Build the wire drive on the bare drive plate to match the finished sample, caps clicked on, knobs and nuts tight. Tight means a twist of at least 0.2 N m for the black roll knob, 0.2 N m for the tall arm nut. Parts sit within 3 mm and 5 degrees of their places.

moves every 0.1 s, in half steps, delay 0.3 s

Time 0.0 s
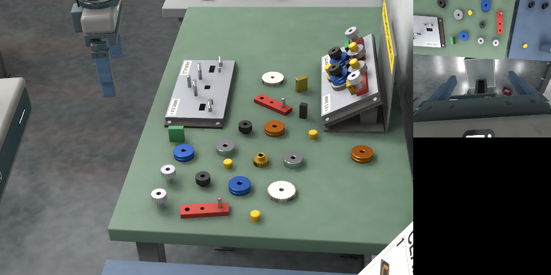C537 R455640475501600499502499400110e376543487

hold
B505500500
B518500500
B534500500
B544500501
B544500501
B533500501
B516500500
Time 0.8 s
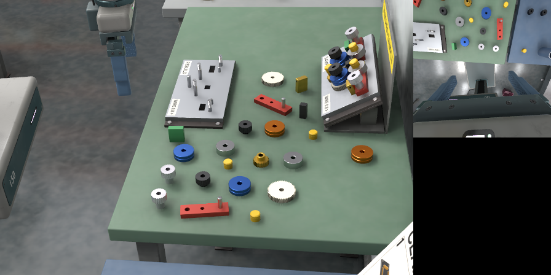C537 R467640475501600499502499400110e387543487

hold
hold
hold
hold
hold
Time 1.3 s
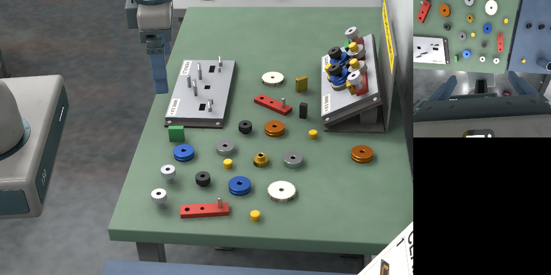C537 R475640475501600499502499400110e396543487

hold
R526496517500488500460
R552496536500474500460
R583508557500458500460
R598522569500450500460
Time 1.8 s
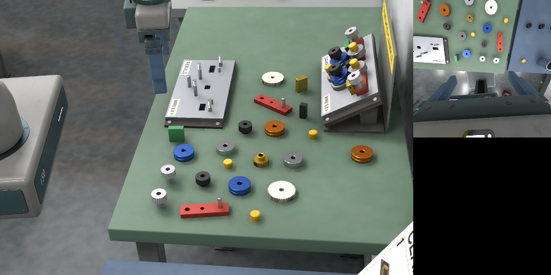C537 R476640476501600499505499400106e397543487

R606534574500446500460
R606540574500446500484
R605546572500446500500
R603550571503448499500
R601558570503450499500
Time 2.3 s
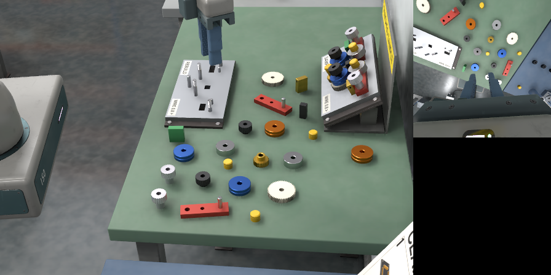C537 R501645493500600499545499411021e421549489

R598564569501450498500
R593574565501452498500
R588580561501454498500
R574590551500462500500
R559592541500470500500
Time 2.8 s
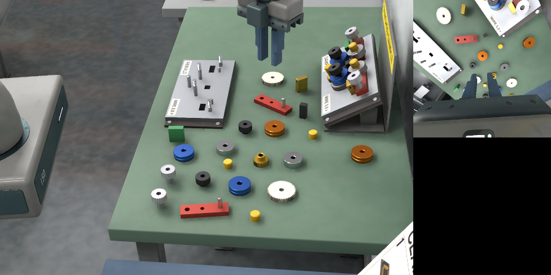C537 R526660510500600500579500439021e448565493

R537582526501482498500
R519562512501490498500
R506532502
hold
hold
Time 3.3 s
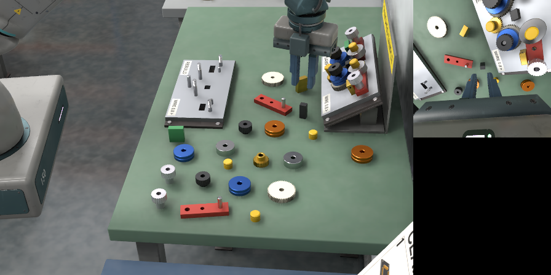C537 R539681520499600500591501459021e464582497

hold
R500520500
R499540502499502497500
R499552502
R500548500
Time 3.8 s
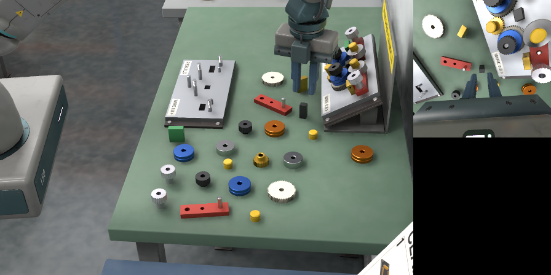C537 R539685520500600500591500459021e465583497

R498538499
R498528499
R500512500
hold
hold
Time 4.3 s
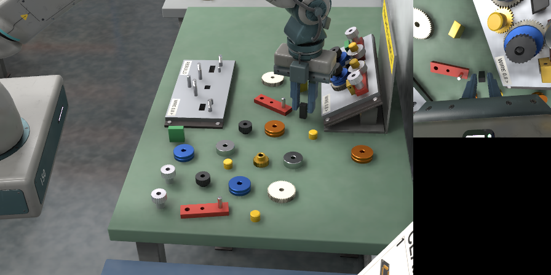C537 R539695520500600500591499458021e468588498

hold
R500500500500500500486
hold
hold
hold
R500486500
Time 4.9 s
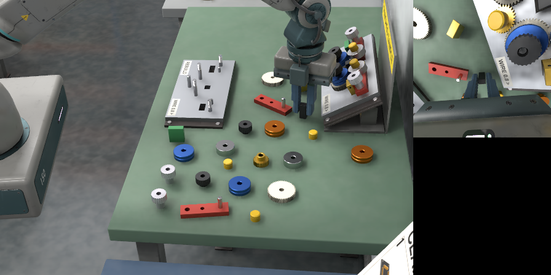C537 R539695520501600500591499458013e468588498

R500460500
R492444503500506500500
R478446511500516500500
R453462527500534500500
R425472543499556502500
R401482555499574502500
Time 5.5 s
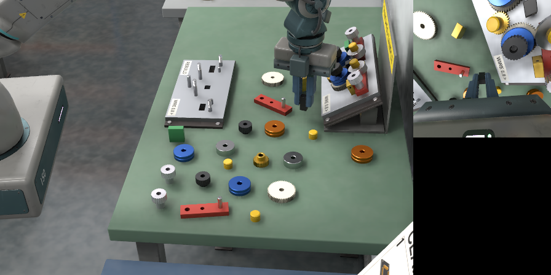C537 R538687520501600500590499456013e464583498

R391490558500582500500
R388500559500582500500
R390504560499582502500
R395510558499580502500
R401516553499576502500
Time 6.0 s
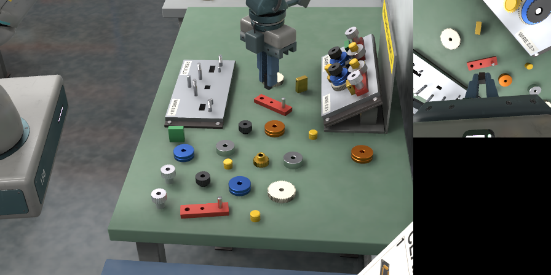C537 R516682533501600500552500415013e449568509

R421522542500560500500
R448528529500540500500
R473524515500522500500
R490514504
hold
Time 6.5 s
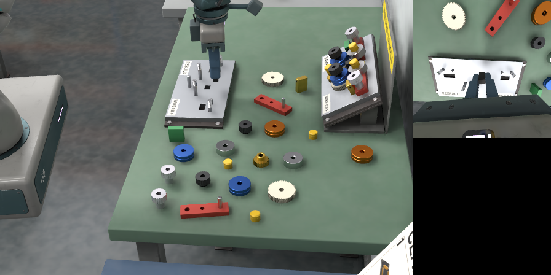C537 R492686546501600500493500400013e437564520

hold
hold
R501502503
R501506503
R500510504
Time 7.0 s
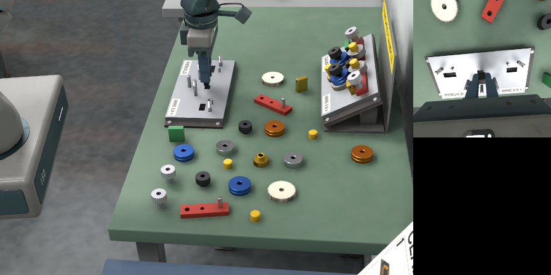C537 R490689547500600500486500401013e437564521

R501512503
R499512502
R500512500
R500512500
R501512498
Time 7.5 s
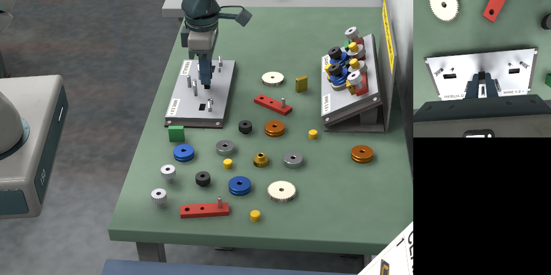C537 R490691548500600500487500401013e439565523

R500512500
hold
hold
R500502500500500500524
hold
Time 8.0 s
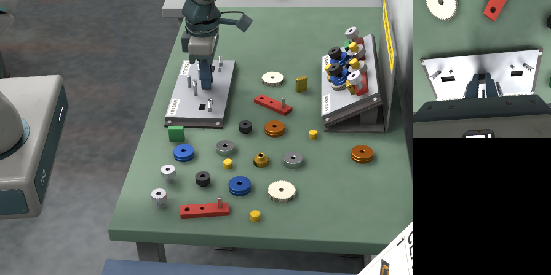C537 R490694548500600500487500401013e440567523

hold
hold
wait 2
R501496498
R501476498
R503454499500502500500
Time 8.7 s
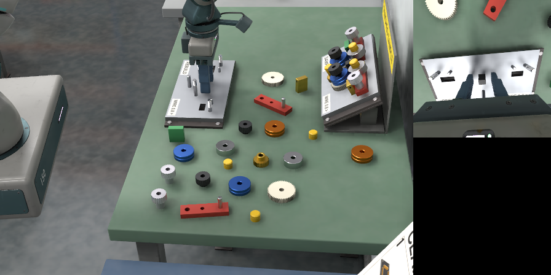C537 R490694548500600500487500401037e440567523

R526446500500516500500
R559454498500532500500
R595470495500552500500
R617482493500564500500
R628490493500570500500
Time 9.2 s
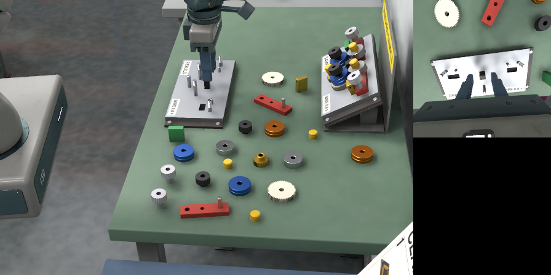C537 R496684548500600500476500403037e438564522

R630498493500572500500
R623504493501570498500
R614508494501564498500
R590512495501550498500
R563516497501534498500
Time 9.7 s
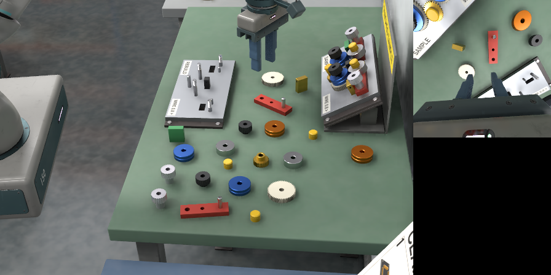C537 R527682546500600500425500434037e452580526

R532510500501518498500
hold
hold
hold
R500516500
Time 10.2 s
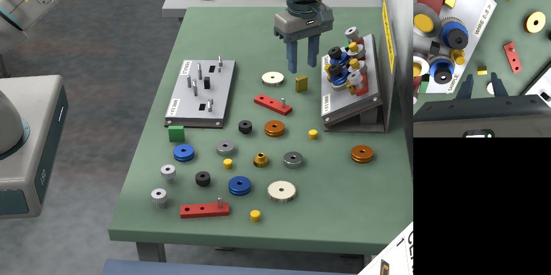C537 R541684545500600500410500457037e461592527

R498534499
R498546499
R500542500
R499534497
R501522498
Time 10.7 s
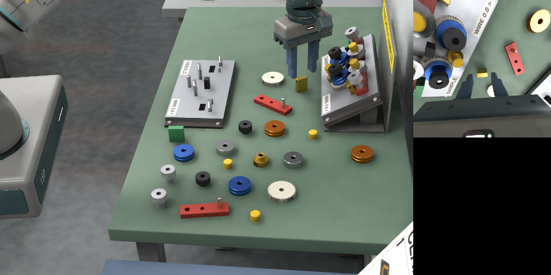C537 R541690545501600501410501457037e462594528

hold
R500504500
hold
hold
R500500500500500500477
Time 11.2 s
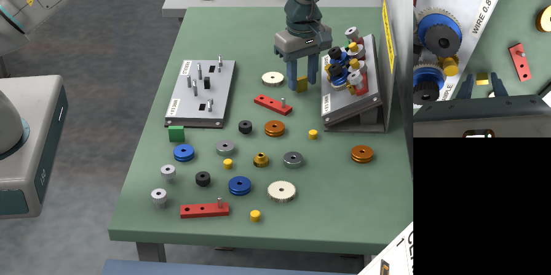C537 R541695545501600501410501457037e463597528

hold
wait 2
R494484500500498500500
R486456497500494500500
R461434489500480500500
R425430477500460500500
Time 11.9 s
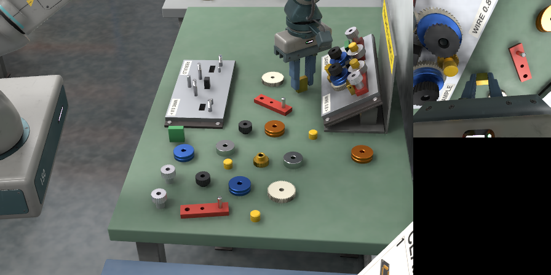C537 R540695545501600500410501456024e463596528

R395444467500444500500
R379458463500436500500
R375472461499434502500
R374482461499432502500
R375494461499434502500
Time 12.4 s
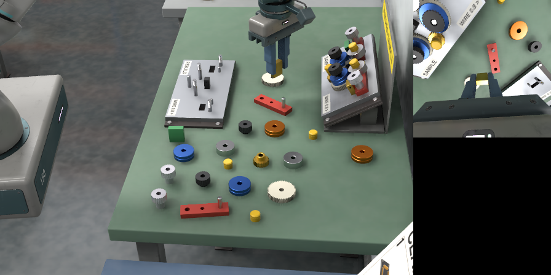C537 R521680539502600501432502427024e448573522

R383502464499438502500
R408518472499450502500
R441534481500468500500
R471548491500484500500
R488554497
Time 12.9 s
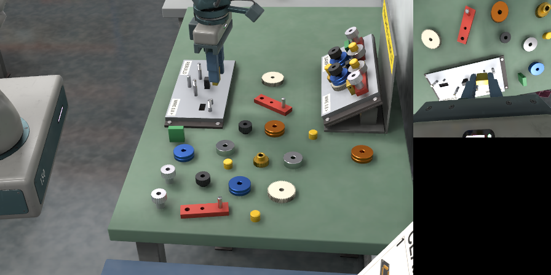C537 R490680530501600501482501402024e433558511

R498542499
R501522498
hold
hold
hold
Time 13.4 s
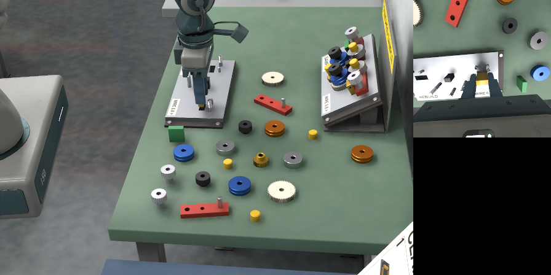C537 R488690529501600501487501401024e437561512

R500500500
R500504500498500499500
R500508500
R500510500
R500510500
R500512500
R500512500
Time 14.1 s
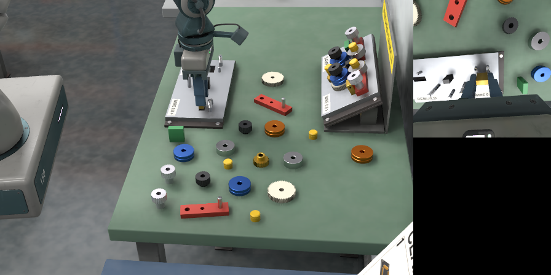C537 R488691529501600500487500401024e438561513

R500510500
R499506497
hold
hold
R500500500
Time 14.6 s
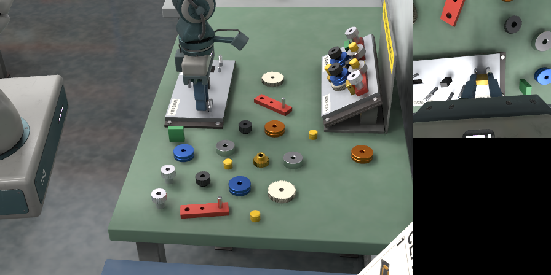C537 R488694529501600500487500401024e439563514

hold
hold
hold
hold
R500500500500500500521
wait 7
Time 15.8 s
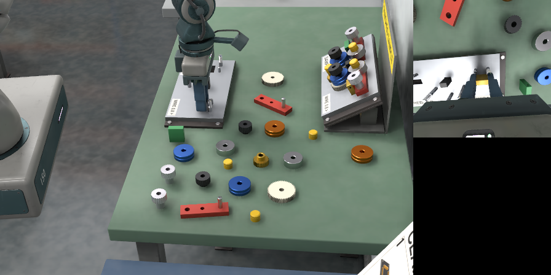C537 R488694529501600500487500401045e439563514

R499488497500502500500
R497466497500506500500
R492450488500522500500
R484450474500550500500
R477462461500576500500
R474476451500594500500
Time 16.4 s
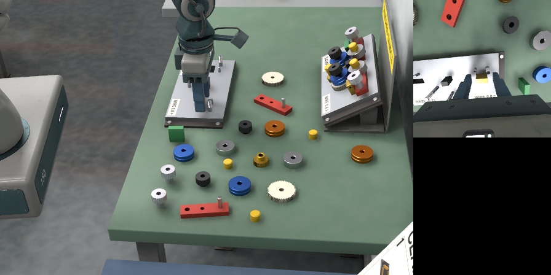C537 R488690529501600500483500401045e435559512

R469486447501600503500
R469494447501602503500
R471500448500600500500
R472504450500594500500
R478508459500582500500
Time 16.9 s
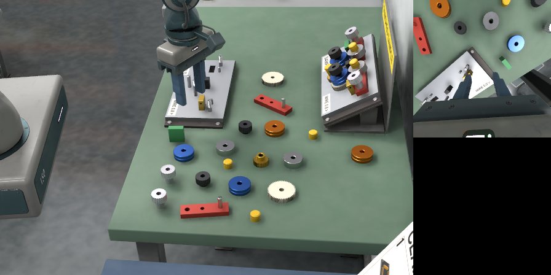C537 R481682516501600501416501445045e426554510

R483510467500562500500
R488512480500538500500
R495506491500518500500
R499502497
hold
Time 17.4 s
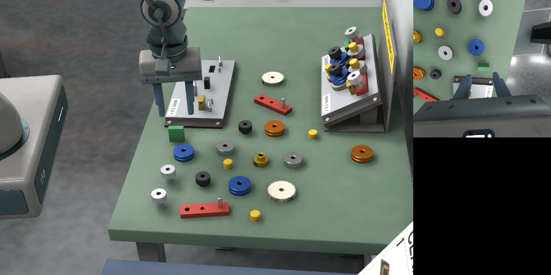C537 R475684507501600501400501504045e424553510

hold
R500516500
R500534500
R500544500
R500542500
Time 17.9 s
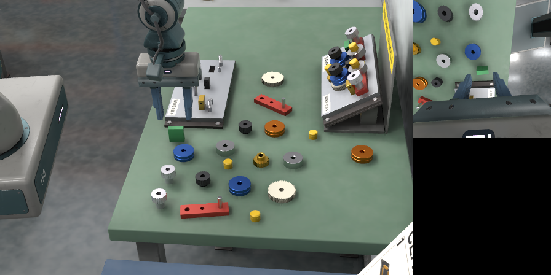C537 R475685506501600501400501508045e425554511

R498532499
R500522500
R500510500
R500504500
hold
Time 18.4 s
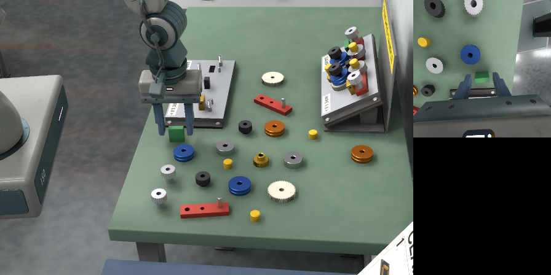C537 R475695506501600501400501508045e433558512

hold
R500500500500500500477
hold
hold
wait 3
R502484501500498500500
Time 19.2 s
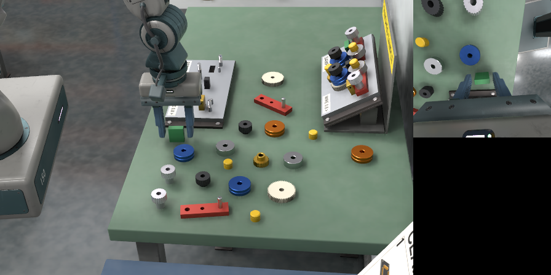C537 R475695506501600501400501508030e434558512

R503458503
R507440526500482500490
R517434560500456500500
R528444593497432501500
R533458612499420502500
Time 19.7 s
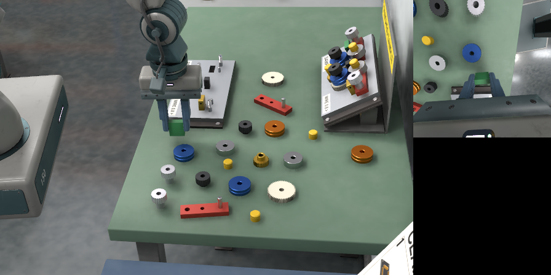C537 R476688508501600501400501504029e428555512

R535472619500414500500
R536480622500410500500
R535486624500410500500
R536494626502410501500
R535502619502414501500
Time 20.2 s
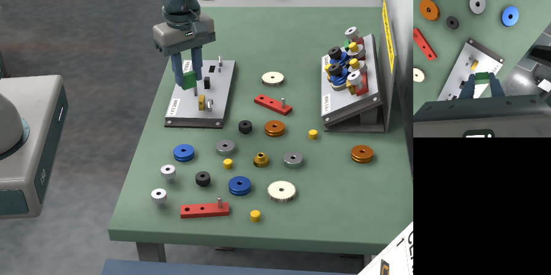C537 R484678536501600500421500439029e425556518

R531510607503422499500
R524524581501440498500
R515540549501464498500
R507552520500484500500
R502554505
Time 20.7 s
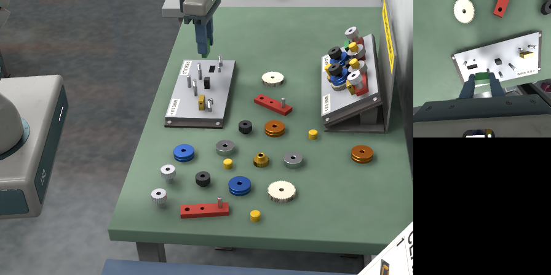C537 R492679564501600500480500402029e433565528

R501542498
hold
R498504499
hold
R500500500
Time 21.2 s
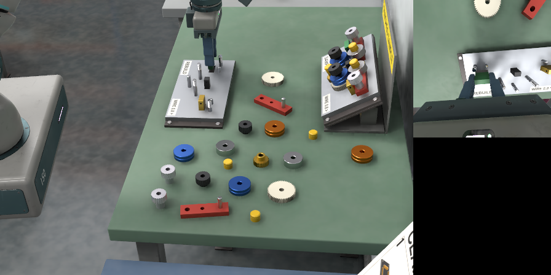C537 R493690567501600500487500401029e439570532

R503502499
R502504501502502501500
R502506501
R502510501
R500512500
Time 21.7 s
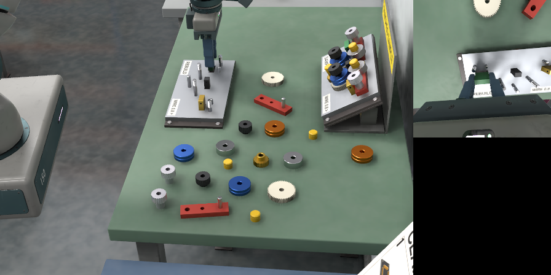C537 R493690567500600500486500401029e439571532

R499512502
R500512500
R500510500
hold
hold
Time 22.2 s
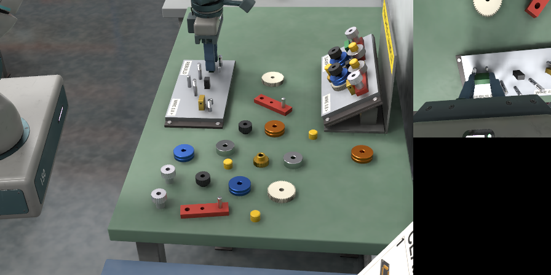C537 R493693567500600501486501401029e440572532

R500502500500500500540
R500502500500500500540
R500502500500500500540
R500500500500500500528
hold
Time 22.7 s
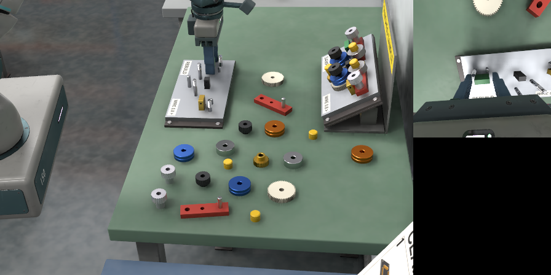C537 R493694567500600501486501401070e440573533

hold
R500494500
R500472500
R504452495500496500500
R518448477500484500500
R539456455500466500500
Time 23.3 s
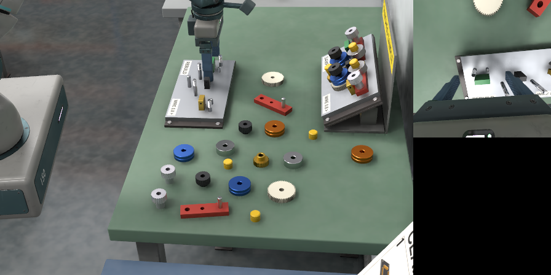C537 R493693567500600501486501401098e440572532

R561470432500448500500
R574482415500434500500
R580494407500428500500
R581500409500428500500
R577504414500432500500
